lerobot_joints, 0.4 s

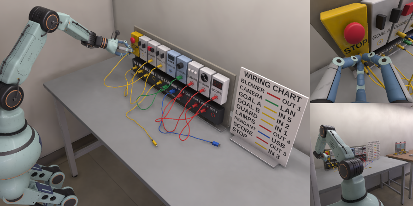R joints -25 34 90 75 -44 76, 690 151 190, 86 -32 -41, -51 -64 -57, 5, tips 0 -8 144, 12 3 145, -11 4 145. Torso joints 230. Base. Camera -138 -1333 1044, 45 67 -59, 83 -56 -1
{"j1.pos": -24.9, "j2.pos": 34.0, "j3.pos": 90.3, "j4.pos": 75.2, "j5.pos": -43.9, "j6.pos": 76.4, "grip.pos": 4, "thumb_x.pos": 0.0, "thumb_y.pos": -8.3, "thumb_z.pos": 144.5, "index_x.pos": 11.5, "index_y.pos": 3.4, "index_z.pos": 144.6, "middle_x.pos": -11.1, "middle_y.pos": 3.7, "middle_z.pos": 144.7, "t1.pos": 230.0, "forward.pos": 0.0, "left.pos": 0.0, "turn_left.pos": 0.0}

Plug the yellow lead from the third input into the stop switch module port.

{"j1.pos": -24.8, "j2.pos": 34.1, "j3.pos": 90.2, "j4.pos": 75.1, "j5.pos": -43.7, "j6.pos": 76.5, "grip.pos": 7, "thumb_x.pos": 0.0, "thumb_y.pos": -11.4, "thumb_z.pos": 144.5, "index_x.pos": 13.3, "index_y.pos": 4.4, "index_z.pos": 144.8, "middle_x.pos": -12.8, "middle_y.pos": 5.2, "middle_z.pos": 144.8, "t1.pos": 230.0, "forward.pos": 0.0, "left.pos": 0.0, "turn_left.pos": 0.0}
